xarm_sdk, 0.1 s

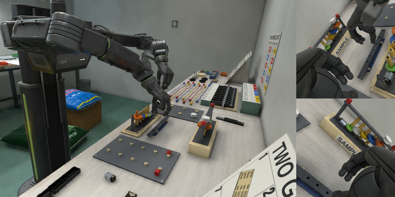R 578 4 73, 0 0 -100, 100 0 0, 24, tips 13 21 105, 20 58 105, 6 58 105, -8 33 55, -18 33 50. L 517 148 137, -8 -11 -99, -84 54 0, 18, tips 13 -24 104, 20 -55 106, 5 -55 105, -8 -34 55, -18 -33 50. Base. Camera 829 -677 377, -39 86 -33, 90 43 6
right.set_servo_cartesian([578.2, 3.8, 73.4, -180.0, 0.1, 89.9])
right.set_gripper_position(251)
right.move_thumb(12.6, 21.4, 104.7)
right.move_index(20.2, 57.6, 104.9)
right.move_middle(5.7, 57.9, 105.1)
right.move_ring(-8.3, 33.3, 55.2)
right.move_little(-18.1, 32.8, 50.3)
left.set_servo_cartesian([517.1, 147.6, 136.9, 179.9, -7.9, -122.8])
left.set_gripper_position(190)
left.move_thumb(12.5, -24.2, 104.4)
left.move_index(19.8, -54.7, 105.6)
left.move_middle(5.4, -54.8, 105.4)
left.move_ring(-8.2, -34.0, 55.4)
left.move_little(-17.9, -32.9, 49.8)
base.move(0.0, 0.0, 0.0)

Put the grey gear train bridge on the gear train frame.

right.set_servo_cartesian([578.1, 3.9, 56.3, -180.1, 0.1, 89.9])
right.set_gripper_position(250)
right.move_thumb(12.8, 21.8, 104.7)
right.move_index(20.1, 57.1, 104.9)
right.move_middle(5.7, 57.5, 105.1)
right.move_ring(-8.3, 33.5, 54.6)
right.move_little(-18.0, 32.8, 50.4)
left.set_servo_cartesian([517.0, 147.4, 136.9, 179.9, -7.9, -122.8])
left.move_thumb(12.6, -24.3, 104.4)
left.move_index(19.8, -54.9, 105.7)
left.move_middle(5.4, -54.6, 105.5)
left.move_ring(-8.2, -34.1, 55.1)
left.move_little(-17.9, -33.0, 50.1)
base.move(0.0, -0.1, 0.0)
